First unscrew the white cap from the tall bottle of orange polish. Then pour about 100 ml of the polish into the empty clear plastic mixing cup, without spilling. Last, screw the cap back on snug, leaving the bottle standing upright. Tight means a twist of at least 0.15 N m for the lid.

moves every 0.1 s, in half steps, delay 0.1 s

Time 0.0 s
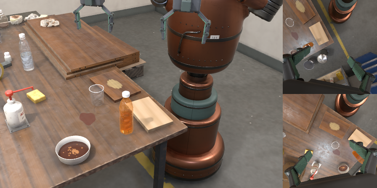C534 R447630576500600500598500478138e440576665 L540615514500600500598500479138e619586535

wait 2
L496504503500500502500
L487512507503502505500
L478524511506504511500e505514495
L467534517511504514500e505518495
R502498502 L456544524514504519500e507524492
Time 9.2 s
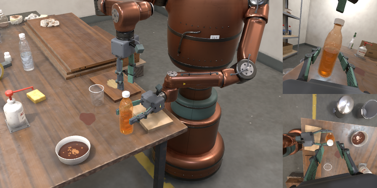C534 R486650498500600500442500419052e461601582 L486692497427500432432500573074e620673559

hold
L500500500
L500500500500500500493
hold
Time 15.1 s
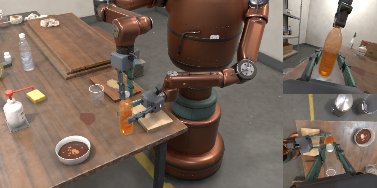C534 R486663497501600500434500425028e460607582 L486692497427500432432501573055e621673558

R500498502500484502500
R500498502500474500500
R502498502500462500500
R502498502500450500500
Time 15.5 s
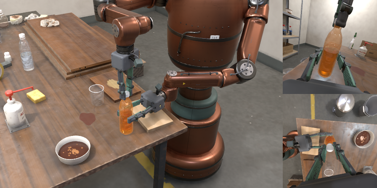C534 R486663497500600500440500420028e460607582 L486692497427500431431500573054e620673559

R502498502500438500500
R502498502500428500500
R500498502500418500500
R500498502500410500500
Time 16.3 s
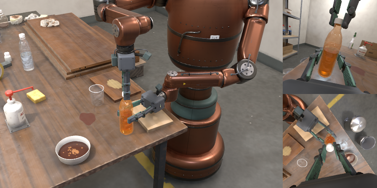C534 R486663497500600500523500403028e460607582 L486692497427500432432501573054e621673558

R500496500500392500500
R502498500498392500500
R502498500498392500500e498496502
R502498502498392500500
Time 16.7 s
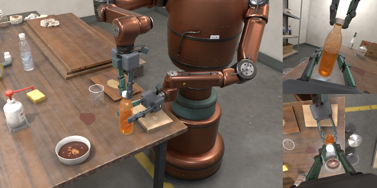C534 R486663497500600500573500432028e460607582 L486692497427500432432500573054e621673558

R500496502500392500500 L500498502
R500496502500392500500
R502498500500394500500
R502498500500394500500
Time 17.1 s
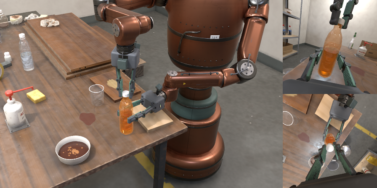C534 R486663497500600500599500484028e460607582 L486692497427500432432500573054e621673559

R502498500500392500500e500496500
R502498500500392500500
R502498500500392498500
R502496500500392498500
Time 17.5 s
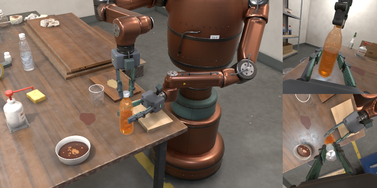C534 R486663497500600500591500542028e460607582 L486692497427500432432500573054e621673559

R502496502500392498500
R502498502500392500500
R502498502500392500500e498494502
R502498502500392500500
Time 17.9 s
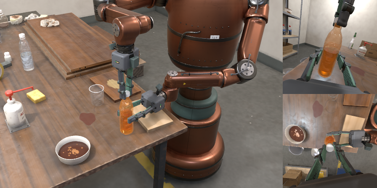C534 R485663497500600500552500585028e460607582 L486692497427500432432500573054e621673558

R502498502500392500500 L500498500500500500500
R502498502500392500500
R502498502500392500500
R502498502500392500500
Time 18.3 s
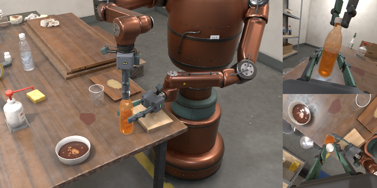C534 R486663497499600500496500600028e460606583 L486692497427500432432500573054e621673559

R502498502502392500500
R502498502502392500500e502496500
R502498502502392500500
R502498502500394500500
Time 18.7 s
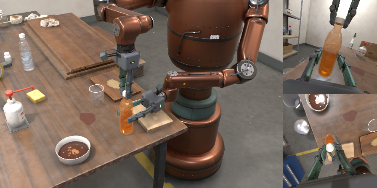C534 R486662497499600500441500580028e460607582 L486692498427500432432500573054e621673559

R500498502500396500500
R500500502500398500500
R500500500500404500500
R500498500500414500500
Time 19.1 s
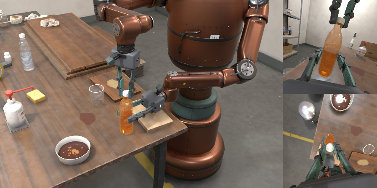C534 R486662497500600500407500536028e460607583 L486692498427500432432500573054e621673559

R500498502500424500500e500494498
R500498502500436500500
R500498502500448500500
R500498502500458500500 L500498500
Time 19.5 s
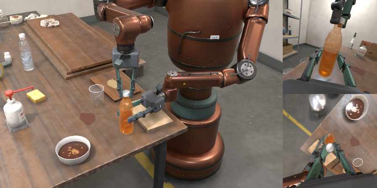C534 R486662497500600500400500495028e460606583 L486692497427500432432500573054e621673559

R500498502502470500500
R500498502502480500500
R500498502500488500500
hold
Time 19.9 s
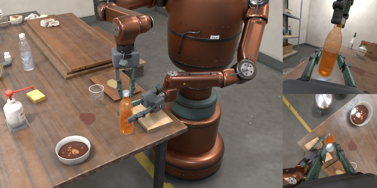C534 R486662497500600500402500478028e460606582 L486692497427500432432500573054e621673558

hold
hold
hold
hold
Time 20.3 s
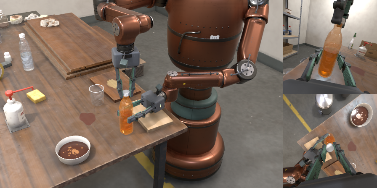C534 R486662497500600500403500476028e460606583 L486692497427500432432500573054e621673559

R502496502
R502494502
R502492502
hold
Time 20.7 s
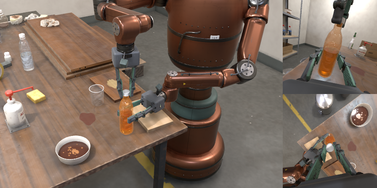C534 R486662497500600500403500477028e460606583 L486692497427500432432500573054e621673559

R500494500
hold
R500496500
hold
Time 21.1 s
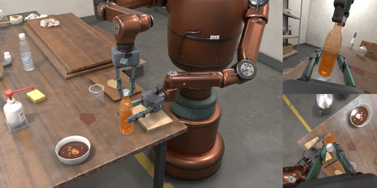C534 R486661497500600500403500477028e460606583 L486692497427500432432500573054e621673559

hold
R500494502
R500490502
R500482502
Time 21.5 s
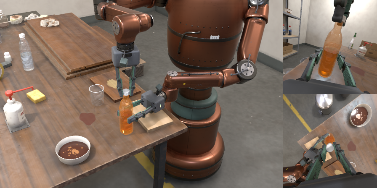C534 R486661497500600500403500477028e460606582 L486692497427500432432500573054e621673558

R502474502
R502466500
R500462500
R500458500
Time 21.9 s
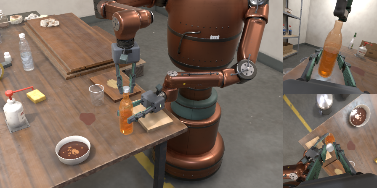C534 R486657497500600500403500477028e460604582 L486692497427500432432500573054e621673558

R500458502
R502460502
R502464502
R502470502
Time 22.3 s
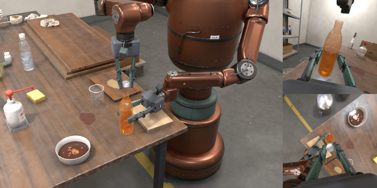C534 R486651497500600500403500477028e461601582 L486692497427500432432500573054e621673558

R502478500
hold
R500494500
hold
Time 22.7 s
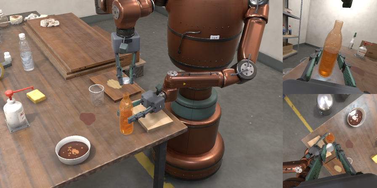C534 R486647497500600500403500477028e461600582 L486692497427500432432500573054e621673558

hold
R500498502
L500494502
L500492500
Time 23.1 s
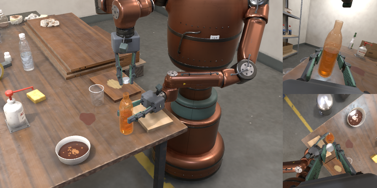C534 R486647497500600500403500477028e462600582 L486692497427500432432500573054e621673558

L500488500
L500486500
L500484502
L499484504498500498500
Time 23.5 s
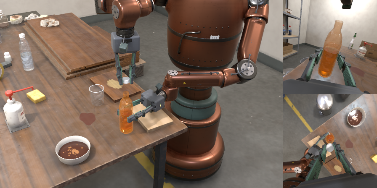C534 R486647497500600500403500477028e461599582 L486691497427500432432500573054e621672558

L497482507
L496484509495500497500
L496486511495500497500
L495488513495500495500
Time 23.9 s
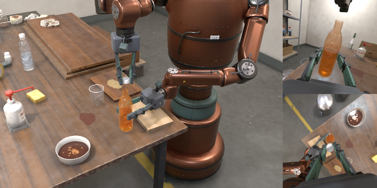C534 R486647497500600500403500477028e461600582 L485688498427500432432502573054e621671557

L495490513492500493500
L493492516492500493500
L491496516490500492500e493488495
L490496519490502492500
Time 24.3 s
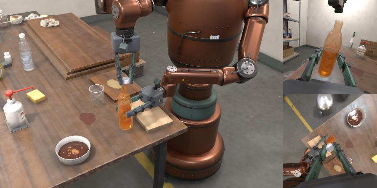C534 R486647497500600500403500477028e461600582 L485687500427500432432507573054e620671556

L492498518488500490500
L492498520488500490500
L490498520487500488500
L488498523487500488500
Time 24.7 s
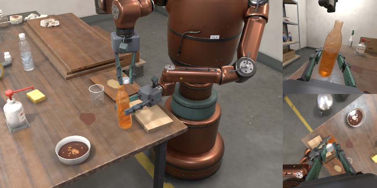C534 R486647497500600500403500477028e461599582 L483687503427500432433515572054e619669556

L488498523487500486500
L488498523485500487500
L488498523485500487500
L489498525485500485500
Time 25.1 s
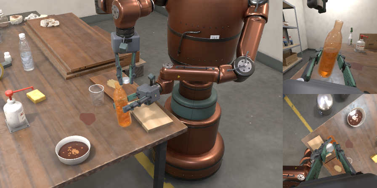C534 R486647497500600500403500477028e461599582 L481687507427500432434525571054e617668556

L487498525483500485500
L487498525482500483500
L487498525482500483500
L487498525482500483500e483484495
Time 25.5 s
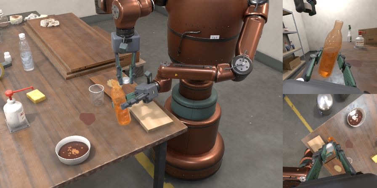C534 R486647497500600500403500477028e461599582 L479687510427500432437537568054e615667556

L487498525482500483500e483484495
L487498527482500483500e481484496
L487500527482500483500
L487498527480500484500
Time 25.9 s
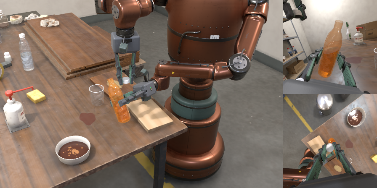C534 R486647497500600500403500477028e461599582 L477687514427500432441549564054e612665555

L487498525480500484500
L487498525480500482500
L486498523480500482500
L488498523480500482500
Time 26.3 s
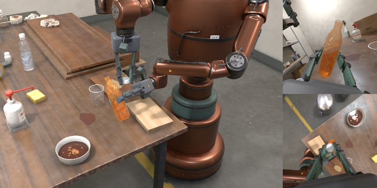C534 R486647497500600500403500477028e461599582 L475687518427500432446561558054e609663556

L489498525482502483500
L489500525482500483500
L488500523482500483500e480484500
L488500521480500484500e478482501
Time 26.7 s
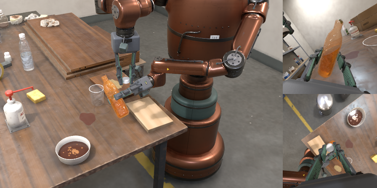C534 R486647497500600500403500477028e461599582 L473687522427500432453572551054e607661556

L490502520480500484500
L490502520482500483500
L492502520482500483500
L493500516482500483500
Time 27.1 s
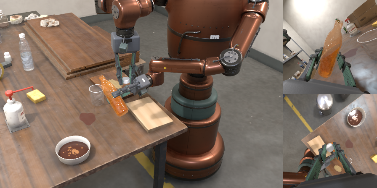C534 R486647497500600500403500477028e461599582 L471688525427500432460581543054e603659556

L493502514482500483500
L495502513485500485500
L494504511485500485500
L496502511485500487500
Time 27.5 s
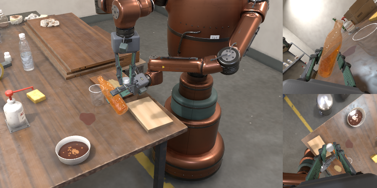C534 R486647497500600500403500477028e461599582 L470689527427500432467588535054e601658556

L496502509485500487500
L497502507487500488500
L497500505487500488500e489484498
L498500502487500488500
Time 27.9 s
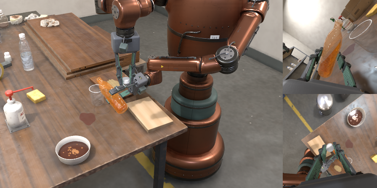C534 R486647497500600500403500477028e461599582 L469689529427500432473592529054e599657557

L500500502488500490500
L502502502490500490500
L502502502490500492500
L500500500492500491500
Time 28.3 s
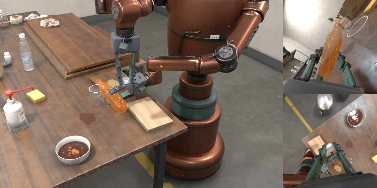C534 R486647497500600500403500477028e461599582 L469690529427500432479595523054e598655557

L500500500492500493500
L500500500495500495500
L500500502495500495500
hold
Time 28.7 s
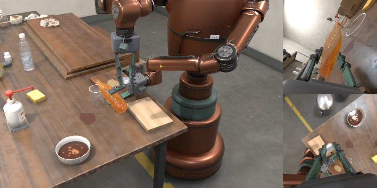C534 R486647497500600500403500477028e461599582 L469690529427500432482597519054e597654556

hold
hold
hold
L500498500498500500500
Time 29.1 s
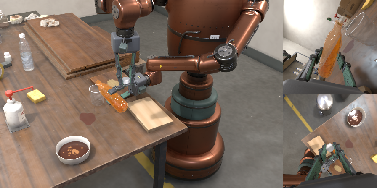C534 R486647497500600500403500477028e461599582 L469690529427500432484597518054e597654556

hold
L502498500498500498500
hold
L502496500497500496500
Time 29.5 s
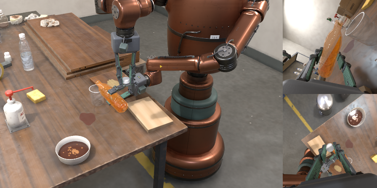C534 R486647497500600500403500477028e461599582 L469690529427500432484597517054e597654556

L502496500495500497500
L502496500495500497500
L502496500495500495500
L502496500495500495500
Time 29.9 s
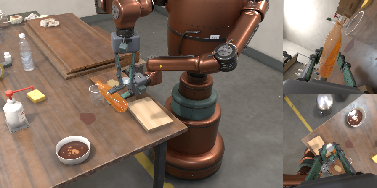C534 R486647497500600500403500477028e461599582 L469690529427500432485598516054e597653556

L500496500495500495500
L500496502495500497500
L500496500495500497500e502504500
L502496502495500495500e506510501
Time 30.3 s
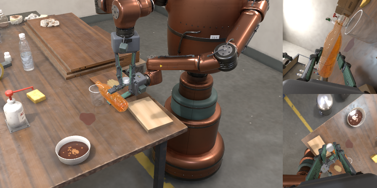C534 R486647497500600500403500477028e461599582 L469690529427500432488598513054e597652556

L502496500495500495500e509514502
L502496500493500495500
L500494500
L500494500495500497500
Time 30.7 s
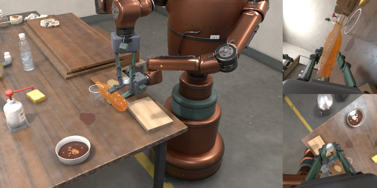C534 R486647497500600500403500477028e461599582 L469689529427500432491599510054e598654556

L500494502495500495500
L502494502495500495500
L502496502495500495500
L500496500
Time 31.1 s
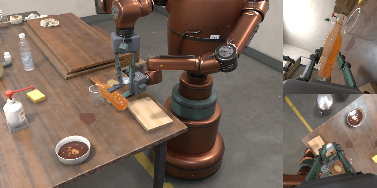C534 R486647497500600500403500477028e461599582 L469689529427500432493599508054e598654556

L500496500496500499500
L500496500498500498500
L500496502498500498500
hold
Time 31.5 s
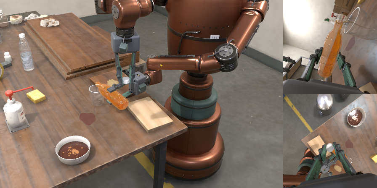C534 R486647497500600500403500477028e461599582 L469688529427500432494600506054e598653556

hold
hold
hold
hold
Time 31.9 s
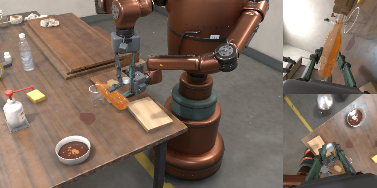C534 R486647497500600500403500477028e461599582 L469688529427500432495600506054e597653556

hold
hold
hold
hold
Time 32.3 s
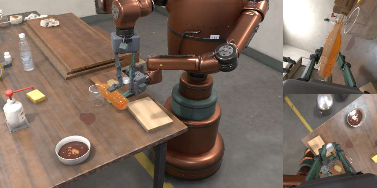C534 R486647497500600500403500477028e461599582 L469688529427500432495600506054e597653556

hold
hold
hold
hold
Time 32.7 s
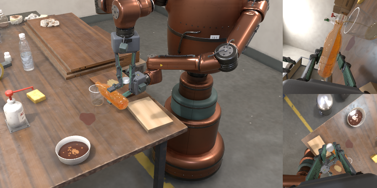C534 R486647497500600500403500477028e461599582 L469688529427500432495600506054e597653556

hold
hold
hold
hold
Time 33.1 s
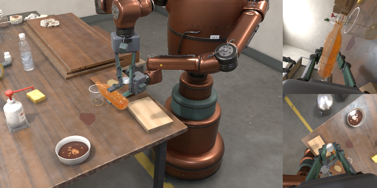C534 R486647497500600500403500477028e461599582 L469688529427500432495600506054e597653556

hold
hold
hold
hold
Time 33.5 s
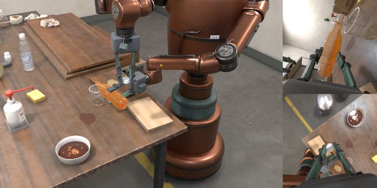C534 R486647497500600500403500477028e461599582 L469688529427500432495600506054e597653556

hold
hold
hold
hold
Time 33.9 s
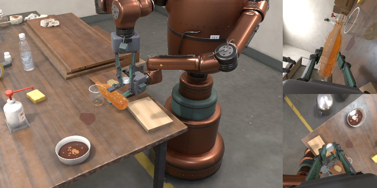C534 R486647497500600500403500477028e461599582 L469688529427500432495600506054e597653556

hold
hold
hold
hold
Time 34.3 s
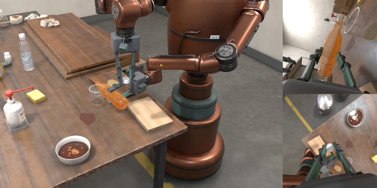C534 R486647497500600500403500477028e461599582 L469688529427500432495600506054e597653556

hold
hold
L502496500498500498500
hold
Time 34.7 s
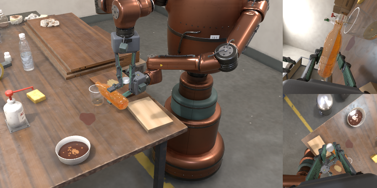C534 R486647497500600500403500477028e461599582 L469688529427500432495600506054e597653556

hold
hold
hold
hold
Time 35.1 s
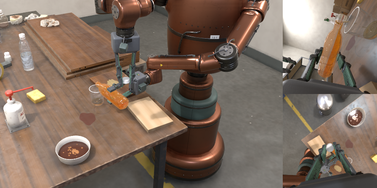C534 R486647497500600500403500477028e461599582 L469688529427500432495600505054e598653555

hold
hold
hold
hold
